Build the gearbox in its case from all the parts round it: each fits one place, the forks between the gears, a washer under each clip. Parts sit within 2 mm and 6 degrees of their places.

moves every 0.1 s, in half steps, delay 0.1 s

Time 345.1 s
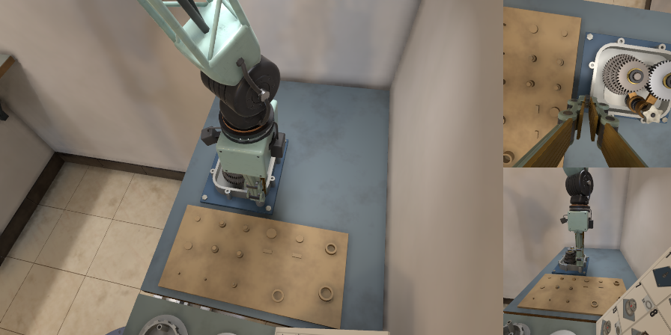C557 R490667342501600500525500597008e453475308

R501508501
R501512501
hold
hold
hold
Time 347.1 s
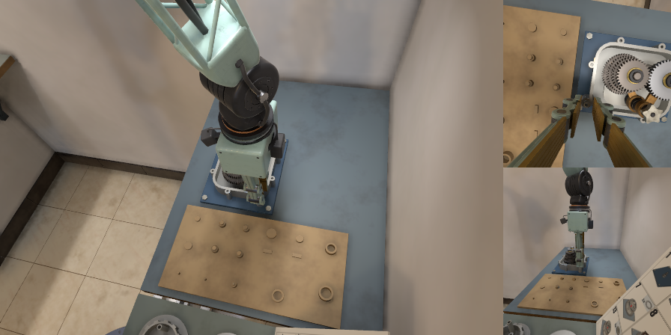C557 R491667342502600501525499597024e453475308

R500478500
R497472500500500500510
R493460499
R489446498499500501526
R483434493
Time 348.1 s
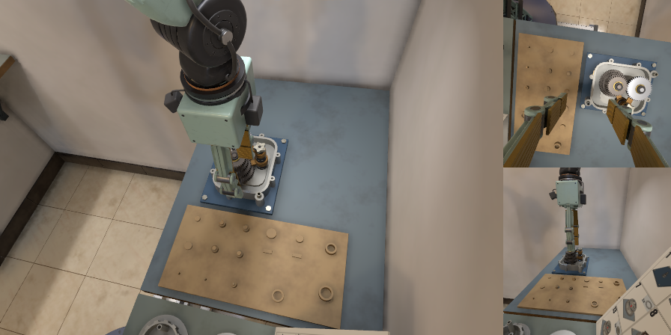C557 R482641341503600501525498597081e434458297

R487486502
hold
R500502500
hold
R499498499
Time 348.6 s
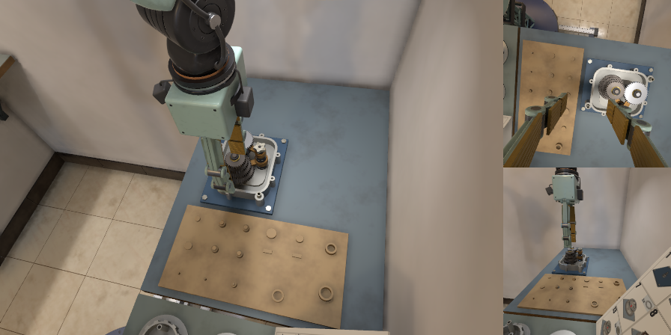C557 R479638342502600501525499597081e430455295

R497494497
R494488495
R491478489
R489468482
R487458475
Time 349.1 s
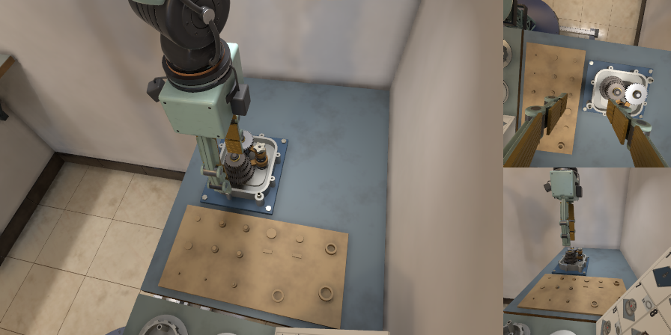C557 R478634340502600501525499597081e428453293

R486456474
R487456475
R487460478
R493472483
R495484490
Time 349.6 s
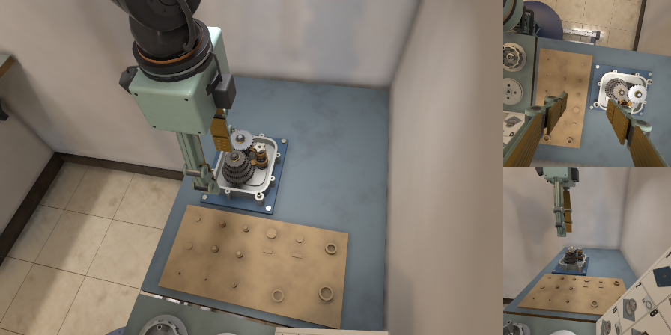C557 R474623334502600502525498597081e419446283

R498496496
hold
hold
hold
hold
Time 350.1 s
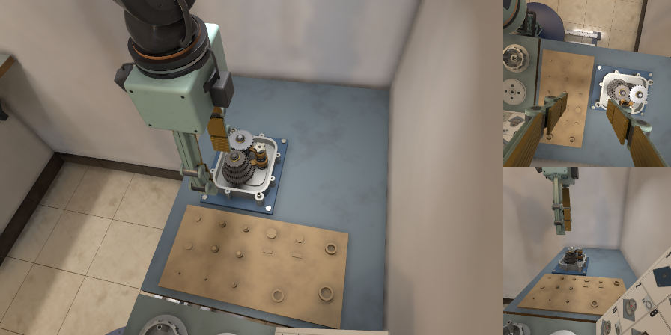C557 R474622333501600501525499597081e418445281

hold
hold
hold
hold
hold
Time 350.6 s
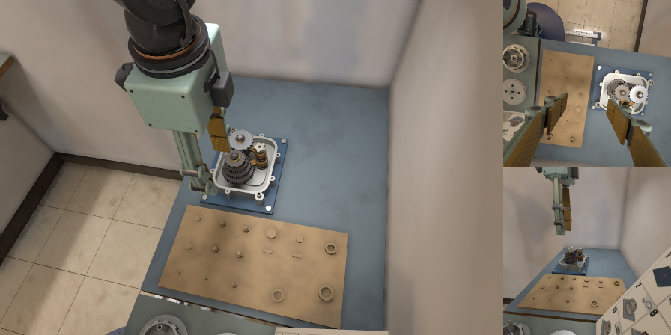C557 R474622333501600501525499597081e418445282

hold
hold
hold
hold
hold
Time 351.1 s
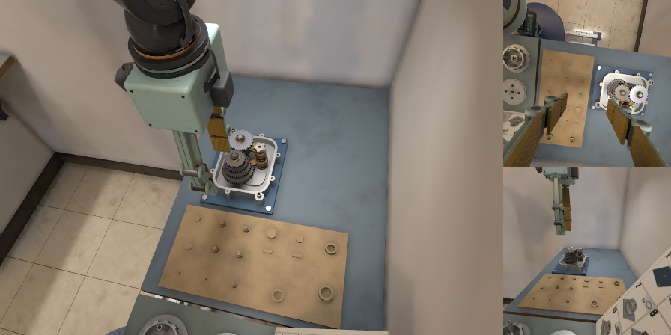C557 R474622333501600501525499597081e418445282

done
